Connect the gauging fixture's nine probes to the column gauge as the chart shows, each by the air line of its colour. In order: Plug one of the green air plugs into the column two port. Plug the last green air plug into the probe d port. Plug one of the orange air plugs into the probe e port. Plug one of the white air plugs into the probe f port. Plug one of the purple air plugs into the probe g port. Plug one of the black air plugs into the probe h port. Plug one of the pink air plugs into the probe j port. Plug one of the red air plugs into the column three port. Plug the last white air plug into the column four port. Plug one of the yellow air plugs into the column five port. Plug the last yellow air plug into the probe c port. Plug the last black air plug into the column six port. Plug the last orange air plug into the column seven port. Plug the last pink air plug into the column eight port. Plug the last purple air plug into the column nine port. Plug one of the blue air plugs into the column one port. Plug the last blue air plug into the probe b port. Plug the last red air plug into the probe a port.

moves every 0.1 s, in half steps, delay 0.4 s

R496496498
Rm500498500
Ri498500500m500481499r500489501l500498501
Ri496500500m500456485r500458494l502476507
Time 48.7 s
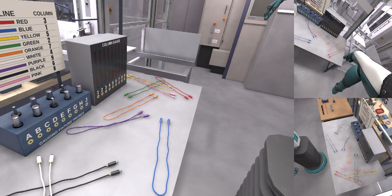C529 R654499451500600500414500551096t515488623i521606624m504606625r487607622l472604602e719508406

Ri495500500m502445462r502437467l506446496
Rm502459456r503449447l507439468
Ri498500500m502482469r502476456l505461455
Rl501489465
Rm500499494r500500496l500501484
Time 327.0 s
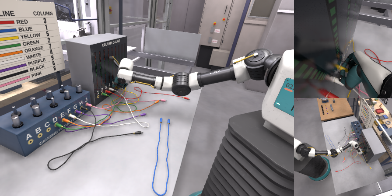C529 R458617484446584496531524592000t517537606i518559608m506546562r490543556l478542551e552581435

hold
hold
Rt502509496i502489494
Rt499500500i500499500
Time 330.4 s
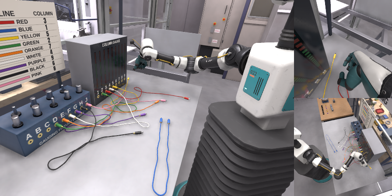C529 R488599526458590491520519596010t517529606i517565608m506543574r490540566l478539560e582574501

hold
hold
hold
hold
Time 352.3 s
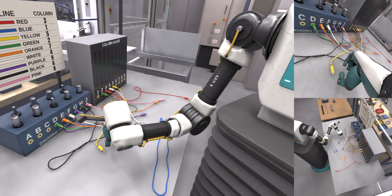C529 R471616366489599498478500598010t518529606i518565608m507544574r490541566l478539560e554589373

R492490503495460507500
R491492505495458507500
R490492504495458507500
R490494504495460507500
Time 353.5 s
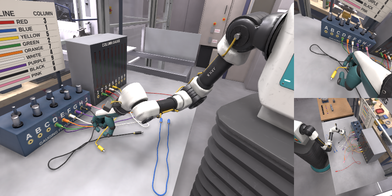C529 R465612369487597479415500552010t518529606i518565608m507544574r490541566l478539560e559581410

R485496505493460501500
R485498505493460501500
R485500505491460501500
R485500505492460499500
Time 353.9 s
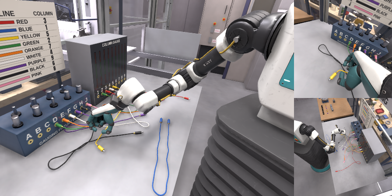C529 R463611370492595471404500527010t518529606i518565608m507544574r490541566l478539560e555567427

R487500505494462500500
R488498502494466500500
R490498503494470500500
R491498501494474498500
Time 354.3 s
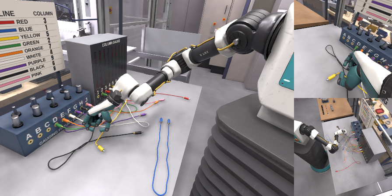C529 R460611371500594465400500500010t518529606i518565608m507544574r490541566l478539560e548551437

R495500502496476498500
R496500500496476498500
R496500500496474498500
R496500498496472498500
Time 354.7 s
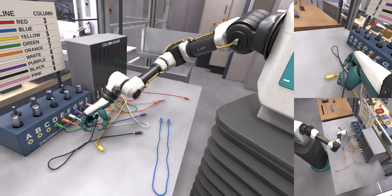C529 R458612372510592462403500476010t518529606i518565608m507544574r490541566l478539560e542544439

R496500498496470498500
R496502498495468496500
R494502498495464496500
R497504497495460496500
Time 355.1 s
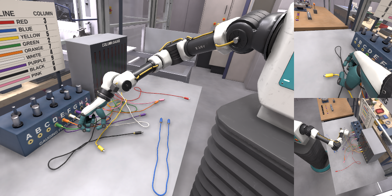C529 R457612372517591461408500460010t518529606i518565608m507544574r490541566l478539560e539543437

R497506497495460496500
R500512496495466496500
R503514493497474497500
R507514494499484497500
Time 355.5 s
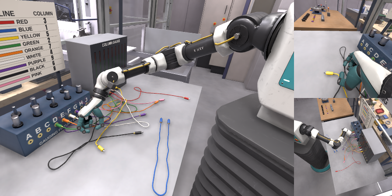C529 R456613373527589463419500441010t518529606i518565608m507544574r490541566l478539560e535549431

R507510494
R505506498
hold
hold
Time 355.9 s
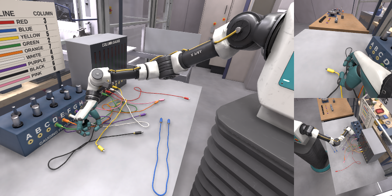C529 R456616372538587468435500424010t518529606i518565608m507544574r490541566l478539560e529557420

hold
R523514481500502500500
R540530467500504500500
R546540461500506500500
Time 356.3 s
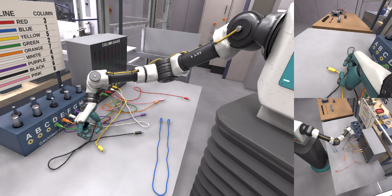C529 R456618372539587469437500422010t518529606i518565608m507544574r490541566l478539560e529558417

R536536470
R524532479
R511526489500502500500
R504518495
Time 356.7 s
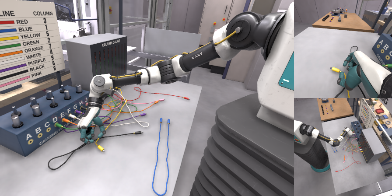C529 R461622368539586468436500423010t518529606i518565608m507544574r490541566l478539560e531560419

R503510499
R503506499
hold
hold
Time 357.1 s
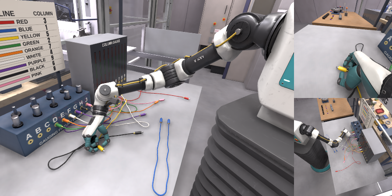C529 R465628364538587467434500425010t518529606i518565608m507544574r490541566l479539560e536564418

R502504501t499503501i500497501
R502502501t499505500i500496500
Ri500495500
R504500500i500495500
